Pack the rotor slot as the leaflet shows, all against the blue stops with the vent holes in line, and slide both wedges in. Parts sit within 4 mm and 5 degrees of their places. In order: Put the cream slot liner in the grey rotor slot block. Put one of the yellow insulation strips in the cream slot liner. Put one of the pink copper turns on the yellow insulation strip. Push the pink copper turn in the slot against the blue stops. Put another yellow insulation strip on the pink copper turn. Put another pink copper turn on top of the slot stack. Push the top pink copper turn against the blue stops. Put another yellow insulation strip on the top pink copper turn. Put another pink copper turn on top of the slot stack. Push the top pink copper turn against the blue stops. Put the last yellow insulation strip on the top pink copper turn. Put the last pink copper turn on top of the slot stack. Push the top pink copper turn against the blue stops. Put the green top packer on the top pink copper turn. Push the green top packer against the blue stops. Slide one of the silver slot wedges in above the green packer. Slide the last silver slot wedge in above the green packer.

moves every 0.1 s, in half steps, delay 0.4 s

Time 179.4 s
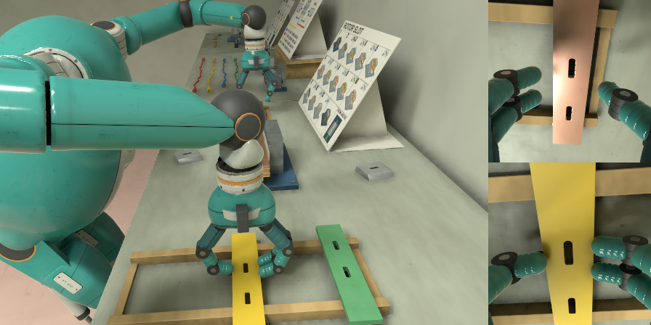C525 R493598360501600500600500503034t500473631i512524632m488524632e424524335 L503586545500600500600500504049t500533646i512468646m488467647e447525595

hold
R500502500
R500500500
R500496500
R500494500t500503499i500497500m500497500
R500492500
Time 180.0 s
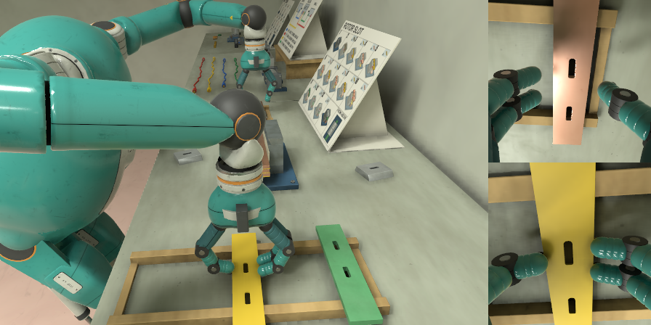C525 R493598360500600500600500503032t500474629i512524630m488524630e424524335 L503586545500600500600500504049t500533646i512468646m488467647e447525595

R500492500
R500490500
R500490500
R500492500
R500494500
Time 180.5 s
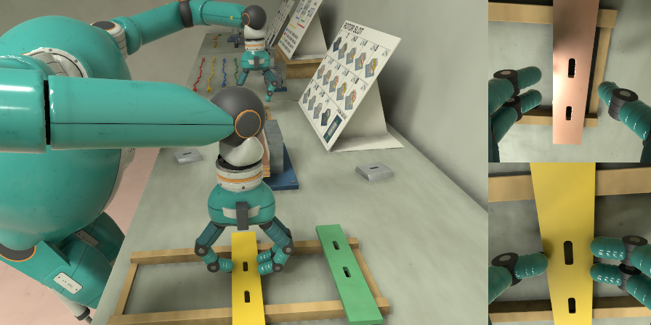C525 R493597360500600500600500503032t500474629i512524631m488524631e424525335 L503586545500600500600500504049t500533646i512468646m488467647e447525595

R499496499
hold
R500498500
hold
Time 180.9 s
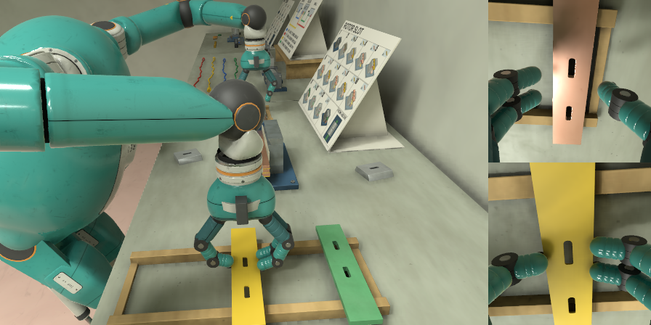C525 R493595360500600500600500503032t500474629i512523631m488523631e424525335 L503586545500600500600500504049t500533646i512468646m488467647e447525595

hold
hold
R499496501500502500500
R499492501500504500500
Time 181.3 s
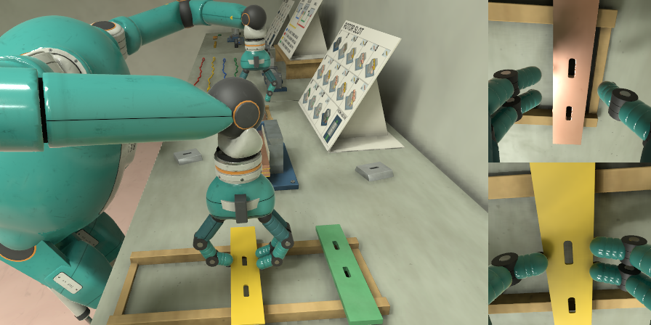C525 R493595360500600500600500503032t500474629i512523631m488523631e423525335 L503586545500600500600500504049t500533646i512468646m488467647e447525595

R500482500500510500500
R500476500501514501500
R500472503501520501500
R501472507500524500500
R503480511500526500500
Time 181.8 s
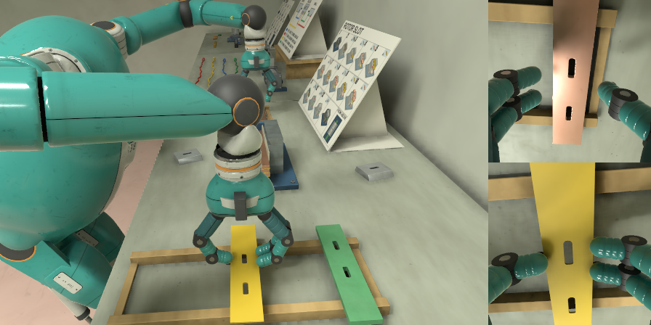C525 R493593360500600500600500501032t500474629i512523631m488523631e423525335 L503586545500600500600500504049t500533646i512468646m488467647e447525595

R503488517500528500500
R503492517499530501500
R504494518500530500500
R506496520500530500500
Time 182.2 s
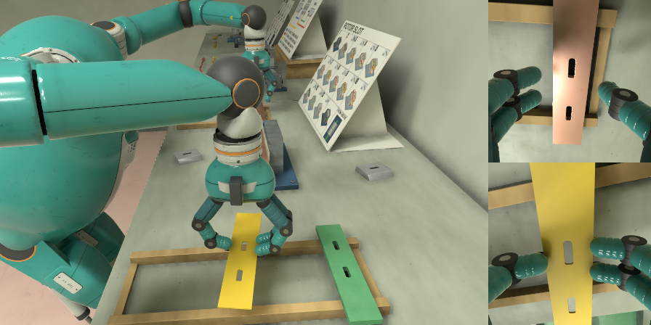C525 R493587361500600500599500485032t500474629i512523631m488523631e423525335 L503586545500600500600500504049t500533646i512468646m488467647e447525595

R503496520500532500500
R503496520500532500500
R504494521500530500500
R504494521500530500500
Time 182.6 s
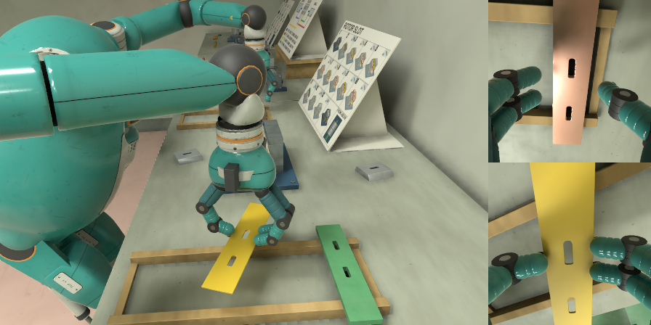C525 R494586365500600500594500466032t500474629i512523631m488523631e425524335 L503586545500600500600500504049t500533646i512468646m488467647e447525595

R504494521500532500500
R503494520500532500500t500503500m500496498
R502496518500532500500
R503496520500530500500
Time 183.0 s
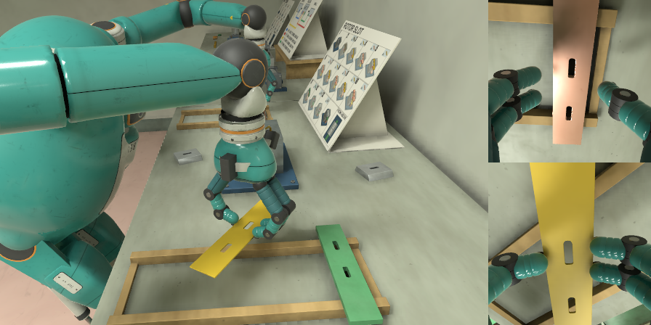C525 R495585369500600500584500445032t500474629i512523631m488523631e428523336 L503586545500600500600500504049t500533646i512468646m488467647e447525595

R503494520500530500500
R504492521501532499500
R504492521501532499500
R503494520500530500500
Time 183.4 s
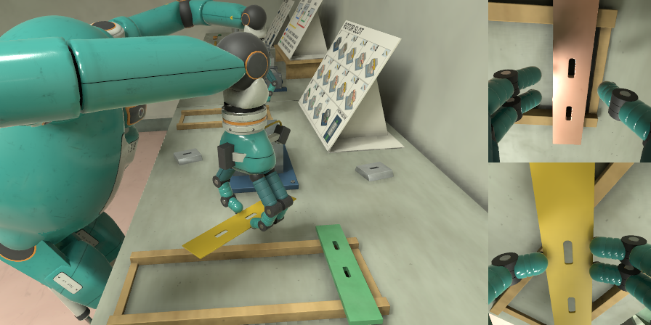C525 R495584374500600500568500427032t500474630i512523631m488523631e430521337 L503586545500600500600500504049t500533646i512468646m488467647e447525595

R503494520500530500500
R503496520500532500500
R503496520500532500500
R503494520500532500500
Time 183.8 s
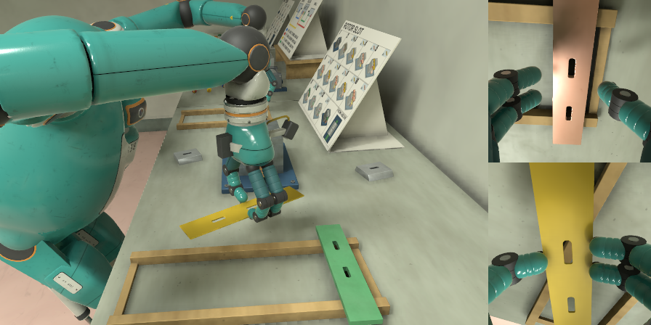C525 R496582379500600500546500411032t500474630i512523631m488523630e433520339 L503586545500600500600500504049t500533646i512468646m488467647e447525595

R504494521500530500500
R504494521500530500500
R504496518501532501500
R504494518501532501500
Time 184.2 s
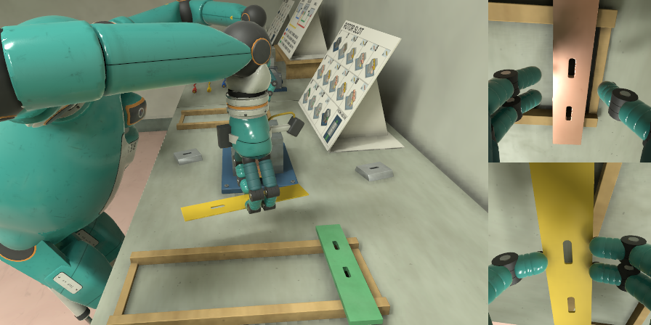C525 R497581383500600500524500403032t500474630i512523631m488523630e436518340 L503586545500600500600500504049t500533646i512468646m488467647e447525595

R504494518500530500500
R503494520500530500500
R500494520500532500500
R502494521500532500500
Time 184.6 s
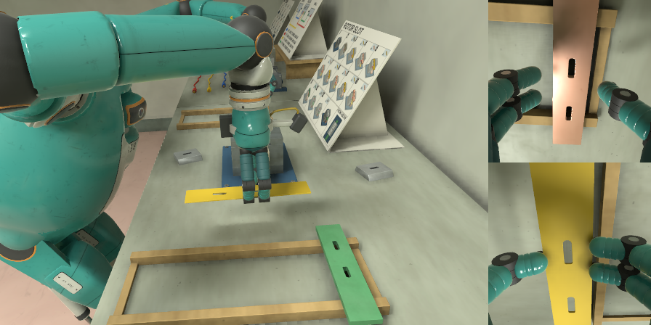C525 R497580387500600500503500400032t500474630i512523631m488523630e438517342 L503586545500600500600500504049t500533646i512468646m488467647e447525595

R503494523500530500500
R503494523500528500500
R503494520500528500500
R503496520500528500500
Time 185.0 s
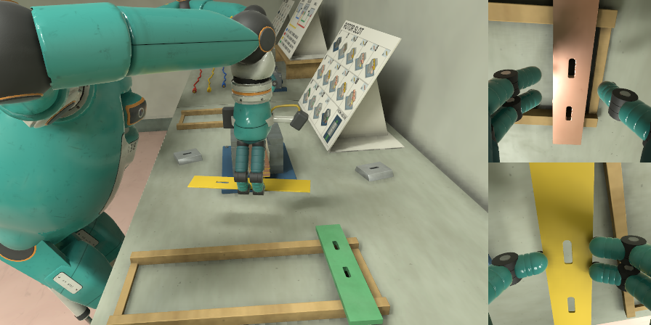C525 R498579391500600500480500402032t500474630i512523630m488523630e441515344 L503586545500600500600500504049t500533646i512468646m488467647e447525595

R503496520500528500500
R502496524500532500500e516498510
R502498530500534500500t500504498m500498499
R502500533500534500500
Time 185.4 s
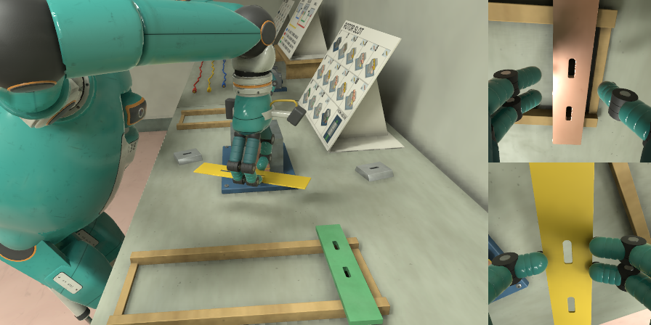C525 R499577396500600500456500410032t500474630i512523630m488523630e444512347 L503586545500600500600500504049t500533646i512468646m488467647e447525595

R503496534501534499500
R503498531500534500500
R503500531500532500500
R502502533500530500500
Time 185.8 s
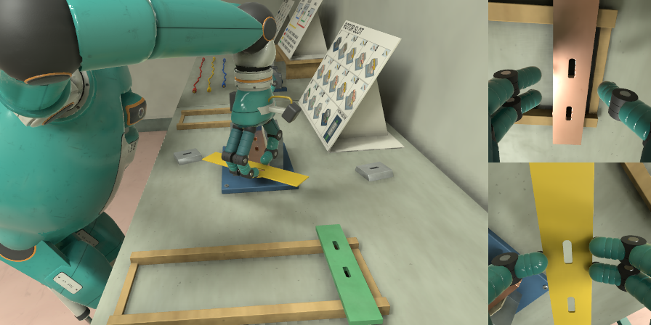C525 R499577402500600500436500423032t500474630i512523631m488523630e448511349 L503586545500600500600500504049t500533646i512468646m488467647e447525595

R502502533500530500500
R502500533500532500500
R503500531501532499500
R503500531501532499500
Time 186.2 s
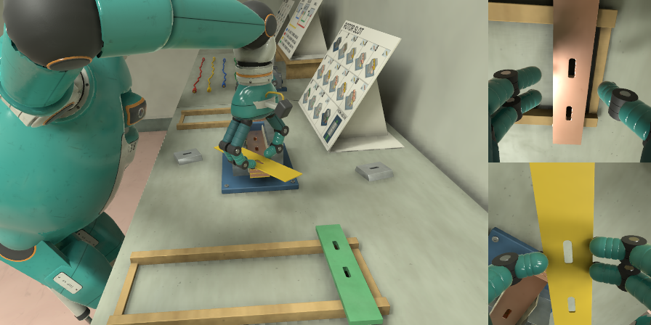C525 R500577408500600500420500439032t500474630i512523631m488523631e451509352 L503586545500600500600500504049t500533646i512468646m488467647e447525595

R502502533501530501500e520496520
R500502534501530501500e520498520
R500502531500530500500
R500500528500528500500
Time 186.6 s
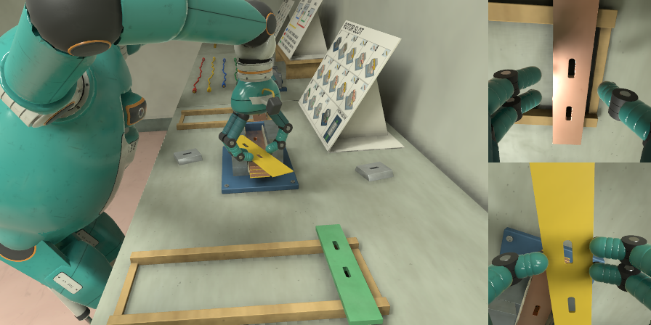C525 R500577415500600500408500460032t500474630i512523631m488523631e455506357 L503586545500600500600500504049t500533646i512468646m488467647e447525595

R502500524500524500500
R503500517500518500500
R501498510500510500500
R499500504500504500500
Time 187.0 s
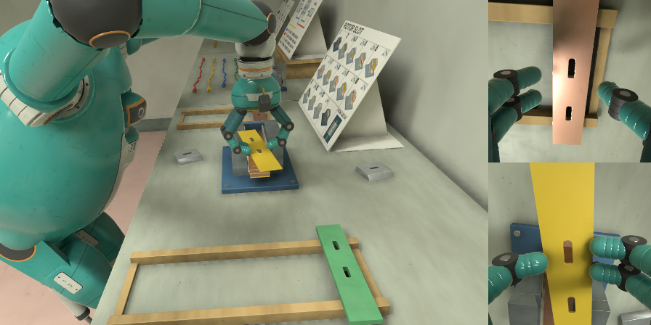C525 R500577422500600500402500482032t500474630i512523631m488523631e459505362 L503586545500600500600500504049t500533646i512468646m488467647e447525595

R499500501
hold
hold
R501502499
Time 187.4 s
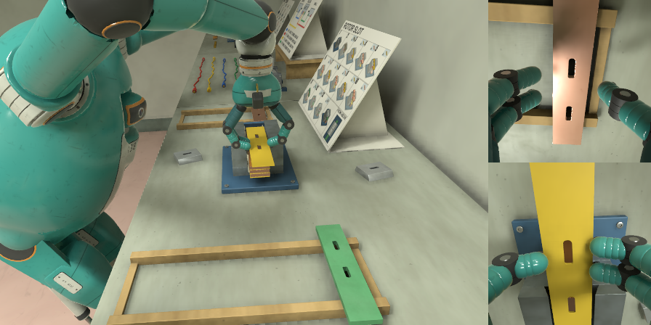C525 R501577426500600500400500496032t500474630i512523631m488523631e461503365 L503586545500600500600500504049t500533646i512468646m488467647e447525595

R501504499
R499508499
R499510499
R500514500
R500516500
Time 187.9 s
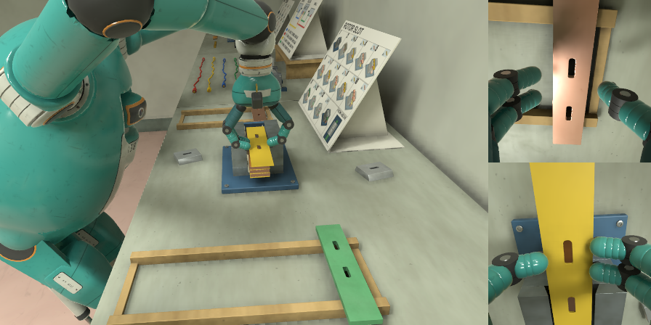C525 R501578426500600500400500496032t500474630i512523631m488523631e461503365 L503586545500600500600500504049t500533646i512468646m488467647e447525595

R500516500
R500516500
R499516501
R499514501
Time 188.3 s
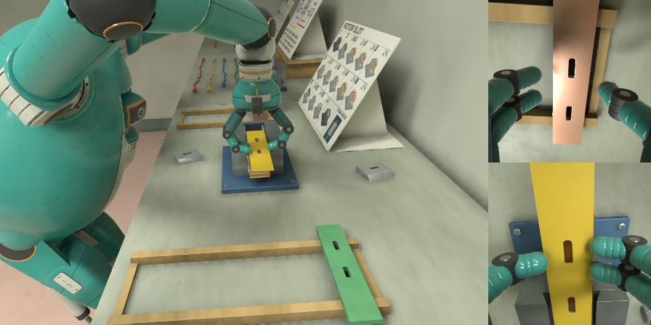C525 R501580426500600500400500496032t500474630i512524631m488523631e461504365 L503586545500600500600500504049t500533646i512468646m488467647e447525595

R500514500
R501512499
R501508499
R500504500t500504497i500498500
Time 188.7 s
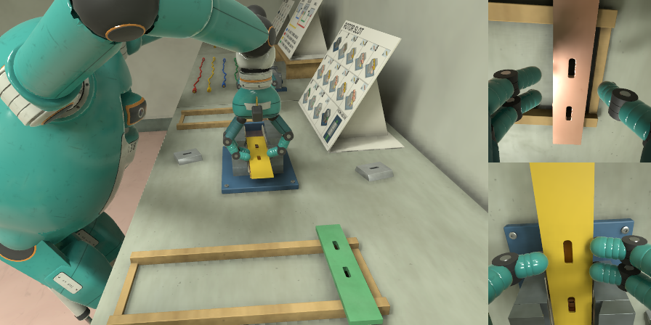C525 R501584426500600500400500496032t500474630i512524631m488523631e462504366 L503586545500600500600500504049t500533646i512468646m488467647e447525595

hold
hold
hold
Rt500502499i500499500m500498499
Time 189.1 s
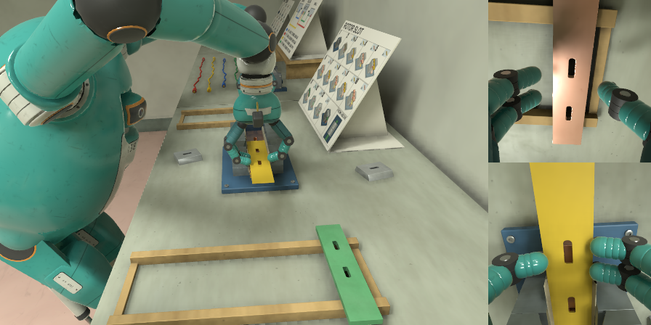C525 R501586426500600500400500496032t500474630i512524631m488523631e463505366 L503586545500600500600500504049t500533646i512468646m488467647e447525595

Rt500500501i500499500m500500499
Rt500498500i500502500m500502500
Rt500497500i500503500m500503500
Rt500495500i500505500m500505500
Rt500494500i500507500m500507500
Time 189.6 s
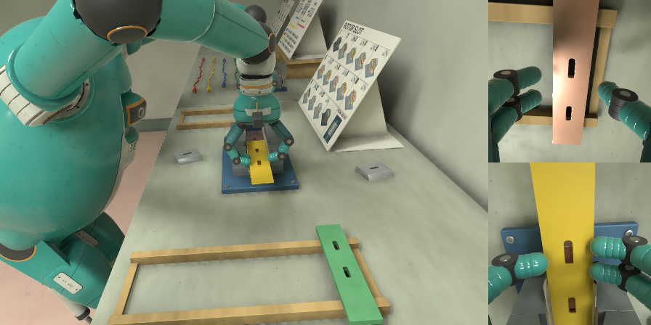C525 R501586426500600500400500496032t500474629i512524631m488524631e463505366 L503586545500600500600500504049t500533646i512468646m488467647e447525595

Rm500506500
hold
hold
hold
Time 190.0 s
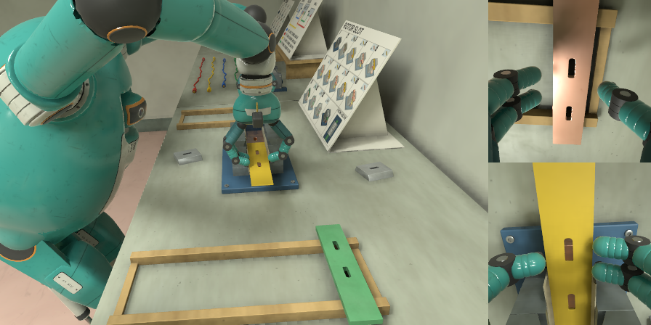C525 R501586426500600500400500496038t500472629i512526631m488526631e463505366 L503586545500600500600500504049t500533646i512468646m488467647e447525595

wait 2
R501502496
R501502490
R501502479
R501502470
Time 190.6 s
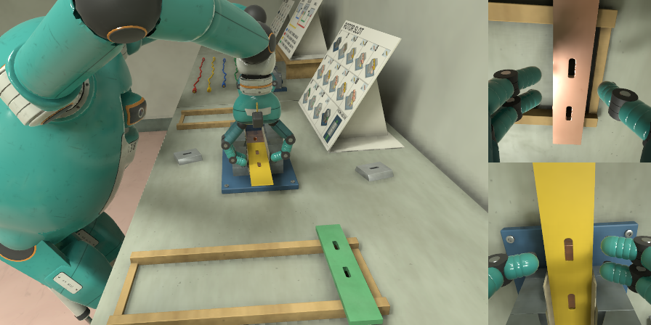C525 R501586426500600500400500496048t500467629i512532631m488532631e463505366 L503586545500600500600500504049t500533646i512468646m488467647e447525595

R501502462
R501502459
R501504456
R500504455
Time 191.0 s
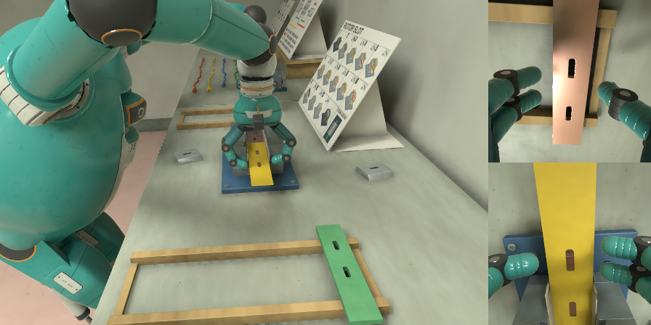C525 R501586423500600500400500496048t500467629i512532631m488532631e462505364 L503586545500600500600500504049t500533646i512468646m488467647e447525595

R501502453
R503502455
R501504456
R501504456
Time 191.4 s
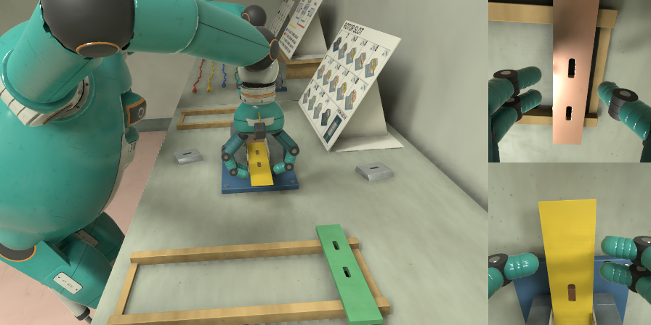C525 R501587414500600500400500496048t500467629i512532631m488532631e457507358 L503586545500600500600500504049t500533646i512468646m488467647e447525595

R501504456
R503504458
R514502472
R524500487
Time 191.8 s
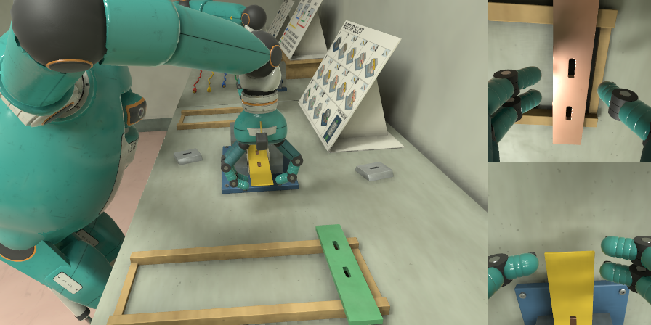C525 R502588403500600500400500496048t500467629i512532631m488532631e451510351 L503586545500600500600500504049t500533646i512468646m488467647e447525595

R528502500e517500511
R528502505
R518502510
R507500516
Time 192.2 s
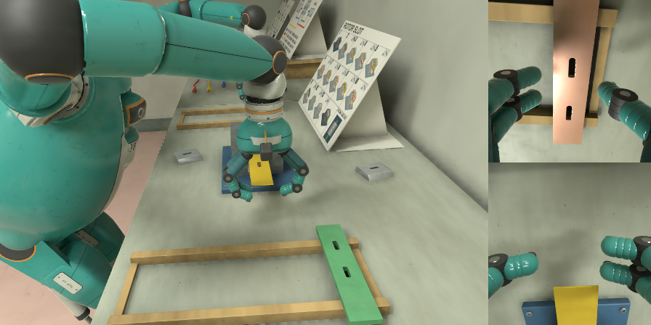C525 R504588397500600500400500496048t500467629i512532631m488532631e448512349 L503586545500600500600500504049t500533646i512468646m488467647e447525595

R499500518
R499498521
R500498520
R500498520
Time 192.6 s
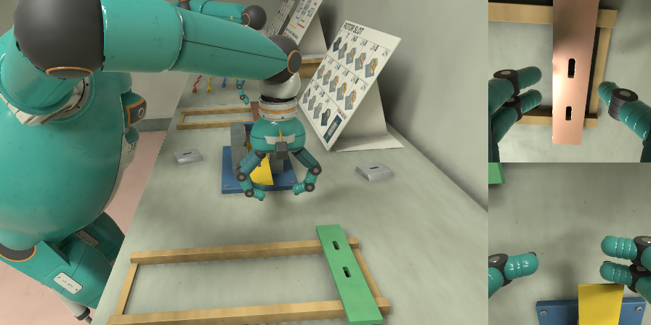C525 R508588398500600500400500496048t500467629i512532631m488532631e452511352 L503586545500600500600500504049t500533646i512468646m488467647e447525595

R499500521
R499500521
R500500520
R500500520
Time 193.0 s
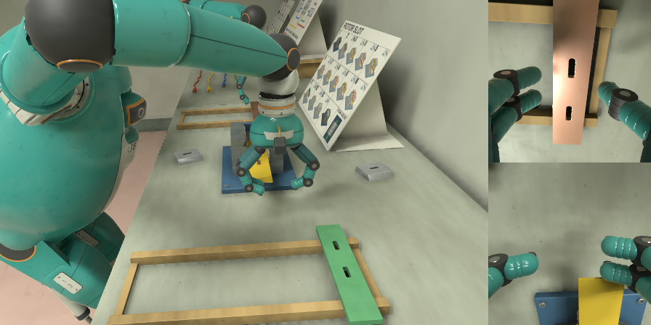C525 R508588403500600500400500496048t500467629i512532631m488532631e455510355 L503586545500600500600500504049t500533646i512468646m488467647e447525595

R500500520
R500500520
R500500520
R500500520
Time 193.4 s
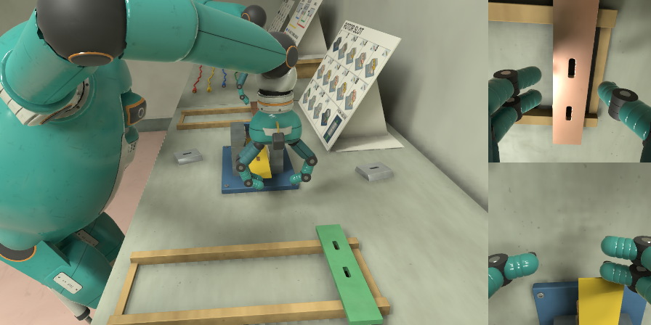C525 R508588407500600500400500496048t500467629i512532631m488532631e456509356 L503586545500600500600500504049t500533646i512468646m488467647e447525595

R500500520
R499498521
R497498520
R499500518e509504506
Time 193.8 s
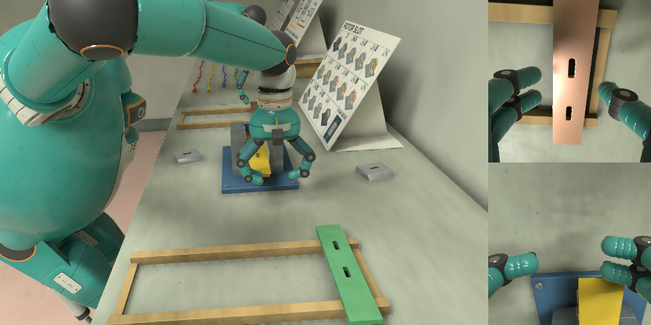C525 R508588412500600500400500496048t500467629i512532631m488532631e459508360 L503586545500600500600500504049t500533646i512468646m488467647e447525595

R500502517
R500502514
R499500513
R499498510
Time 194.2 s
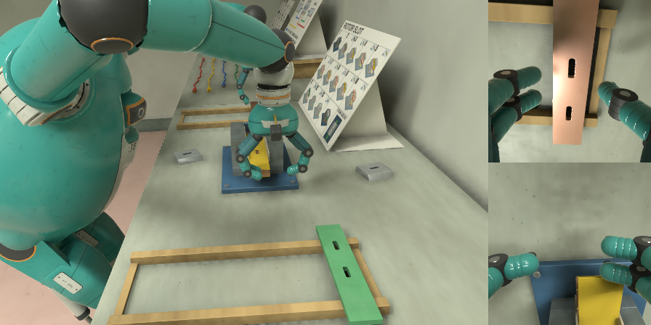C525 R508588416500600500400500496048t500467629i512532631m488532631e461507362 L503586545500600500600500504049t500533646i512468646m488467647e447525595

R500498506
R500500506
hold
R500500503
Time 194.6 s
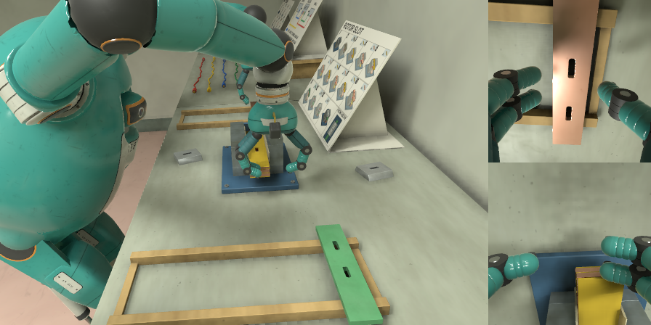C525 R507588418500600500400500496048t500467629i512532631m488532631e462507363 L503586545500600500600500504049t500533646i512468646m488467647e447525595

R501500501
hold
hold
hold
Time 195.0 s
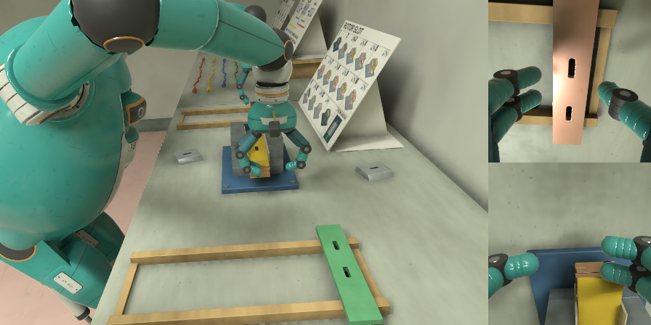C525 R507588419500600500400500496048t500467629i512532631m488532631e463507364 L503586545500600500600500504049t500533646i512468646m488467647e447525595

R499500496 L501502501
R499498490 L501506501
R501498482 L501510501
R503498475 L501514501
R503496460 L501518501
R501496448 L500520500
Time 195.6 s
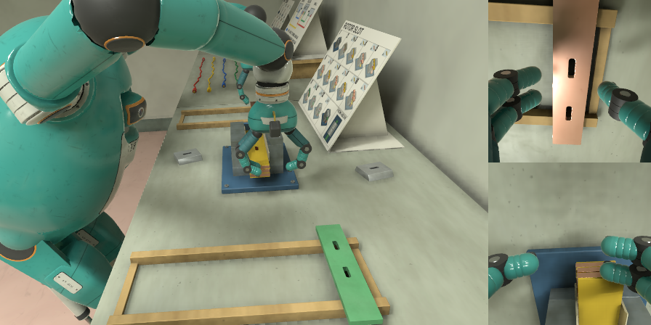C525 R507588419500600500400500496048t500467629i512532631m488532631e463507364 L503586545500600500600500504049t500533646i512468646m488467647e447525595

R500500438 L500520500
R500502432 L500522500
R502502429 L500520500
R504500428 L500516500
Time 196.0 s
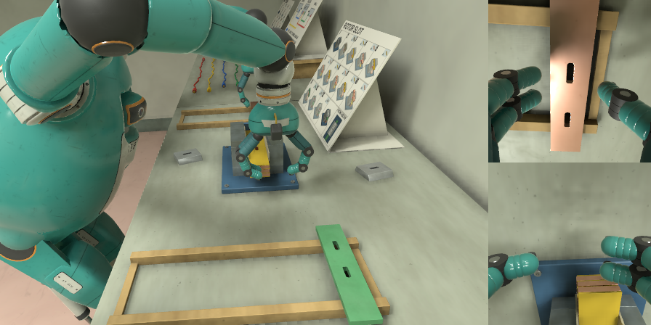C525 R508587414500600500400500496048t500467629i512532631m488532631e460508360 L504589545500600500600500504049t500533646i512468646m488467647e448526595

R504500428 L500512500
R502498429 L501508501
R501500431
R502502432
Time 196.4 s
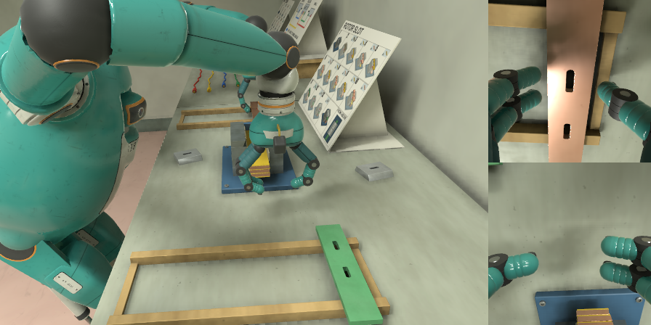C525 R508588399500600500400500496048t500467629i512532631m488532631e453510353 L504594545500600500600500504049t500533646i512468646m488467647e448528595

R504502439
R503502446
R501500462
R501498476
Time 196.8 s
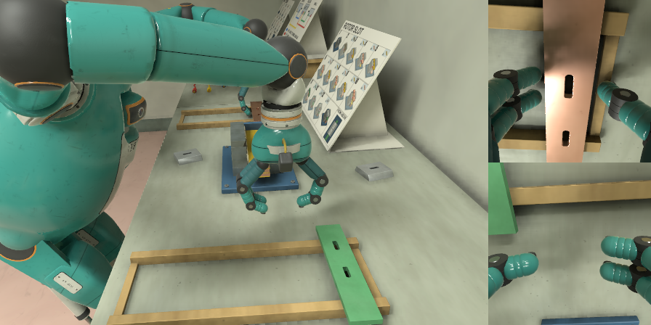C525 R509587384500600500400500496048t500467629i512532631m488532631e446514347 L504595546500600500600500504049t500533646i512468646m488467647e448529595

R500498489
R500500497
hold
hold
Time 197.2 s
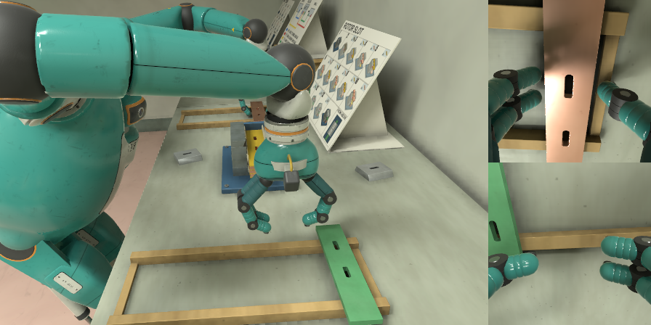C525 R509588372500600500400500496048t500467629i512532631m488532631e442516344 L504595546500600500600500504049t500533646i512468646m488467647e448529595

Lt500491500i500508500m500509500
Lt500497499i500502500m500503499
Lt500488497i500509498m500510498
Lt500495500i500505500m500506500
Lt500500501i500501500m500500501
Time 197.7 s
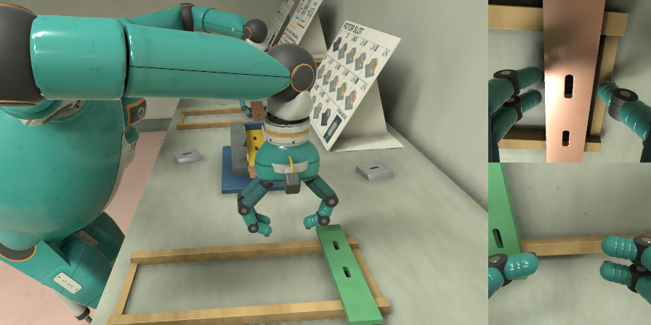C525 R509588371500600500400500496048t500467629i512532631m488532631e441516343 L504595546500600500600500504048t500533646i512468646m488467647e448529595

Lt500492498i500507499m500507498
Lt500481493i500515496m500516495
Lt500473488i500521493m500521492
Lt500474489
Lt500473489i500522493m500522493
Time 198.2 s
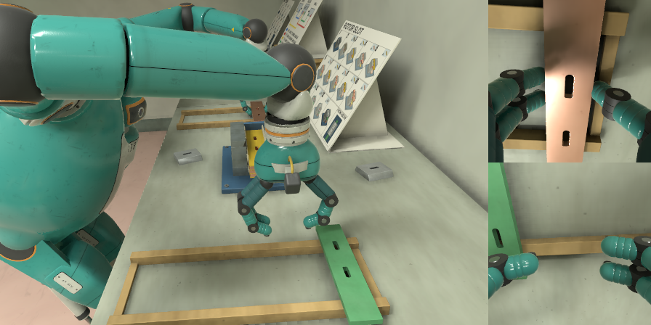C525 R509588371500600500400500496048t500467629i512532631m488532631e441516343 L504595546500600500600500504037t500527646i512473647m488473647e448529595

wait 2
L500498500
L501496499
L501492499
L500488500
L500484500
L500484500
L500484500
L500482500
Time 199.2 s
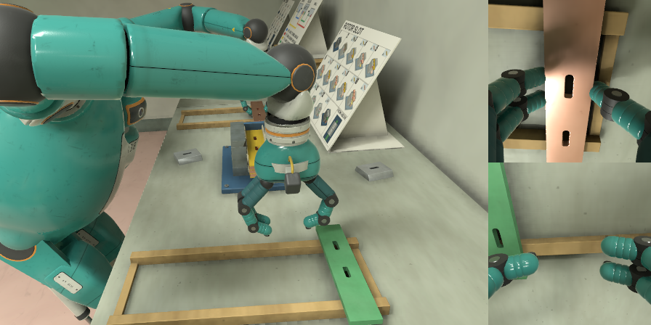C525 R509588371500600500400500496048t500467629i512532631m488532631e441516343 L504595546500600500600500504034t500525644i512474646m488474646e448529595

L499482499
L497486500
L497490500
L500492500
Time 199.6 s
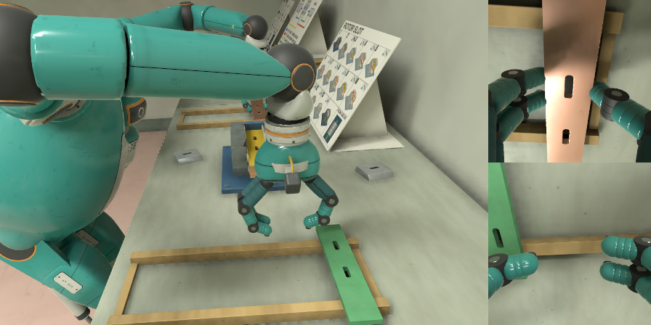C525 R509588371500600500400500496048t500467629i512532631m488532631e441516343 L504592546500600500600500504034t500525644i512474646m488474646e448528595

hold
L500496500
hold
hold
